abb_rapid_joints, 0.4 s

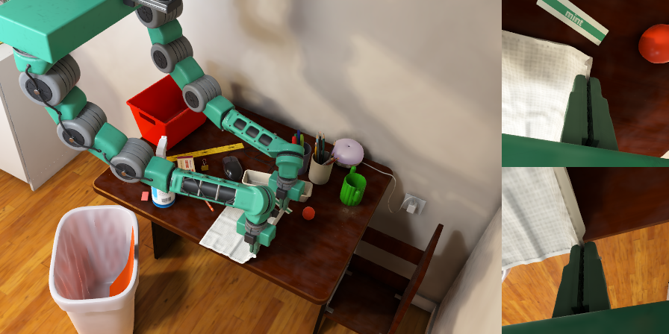R joints -15 24 20 45 146 106 71, 573 -88 801, 4 0 -100, 100 1 4, 2. L joints -11 20 24 46 146 107 68, 570 123 801, 4 -1 -100, 100 1 4, 2. Torso joints 419. Base. Camera 966 -1025 2184, -30 64 -70, 87 49 7
T_ROB_R: MoveAbsJ [-14.7,24.5,19.6,45.4,146.0,105.9,70.8], vmax, fine, tool0;
T_ROB_R: g_MoveTo 1.8;
T_ROB_L: MoveAbsJ [-11.2,19.9,24.4,45.7,146.1,106.6,68.1], vmax, fine, tool0;
T_ROB_L: g_MoveTo 1.6;
Set_torso [418.6];
Set_base [0.0,0.0,0.0];

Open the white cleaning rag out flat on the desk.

T_ROB_R: MoveAbsJ [-16.9,1.6,30.6,66.7,140.7,113.8,68.9], vmax, fine, tool0;
T_ROB_R: g_MoveTo 0.4;
T_ROB_L: MoveAbsJ [-13.6,-2.9,35.1,66.5,141.3,113.2,67.0], vmax, fine, tool0;
T_ROB_L: g_MoveTo 0.3;
Set_base [-0.1,0.0,0.0];
